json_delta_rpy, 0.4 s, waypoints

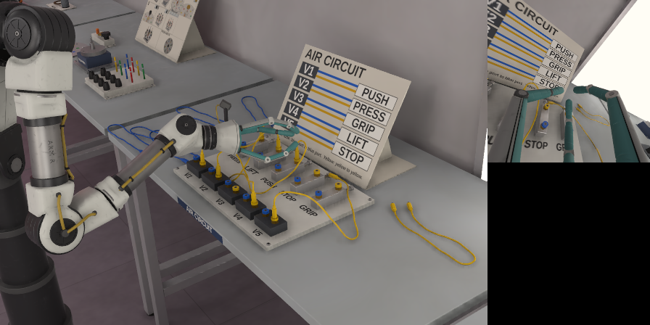R 446 -551 168, 64 -75 -18, -75 -66 9, 23, tips 0 -18 199, 16 9 200, -15 9 200. Base. Camera -910 -1111 902, 78 40 -48, 43 -90 -7

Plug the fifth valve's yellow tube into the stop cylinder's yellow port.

{"arm": {"position": {"x": 30.7, "y": -32.7, "z": -1.8}, "rotation": {"roll": 14.0, "pitch": 10.0, "yaw": -20.4}, "grip": 0.14, "thumb": {"thumb_x": 0.0, "thumb_y": 0.1, "thumb_z": 0.2}, "index": {"index_x": 0.3, "index_y": 0.2, "index_z": 0.1}, "middle": {"middle_x": -0.3, "middle_y": 0.5, "middle_z": 0.1}}, "base": {"forward": 0.0, "left": 0.1, "turn_left": 0.0}}
